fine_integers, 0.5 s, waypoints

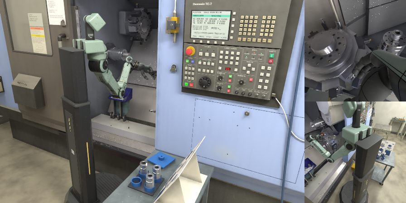R 642 42 1164, -8 -83 -55, 100 -8 -1, 66, tips 20 13 148, 31 99 150, 8 99 150, -13 48 79. Base. Camera -758 -1524 1688, 63 70 -34, 74 -67 2
64153,4242,116435,16991,15737,-9305,6610,1970,1347,14850,3083,9862,14986,819,9873,14986,-1343,4821,7931,0,0,0

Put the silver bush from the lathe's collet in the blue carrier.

81228,10331,124971,13640,14984,-9315,6643,1976,1353,14851,3086,9861,14984,816,9949,14984,-1343,4819,7907,-1,3,-6
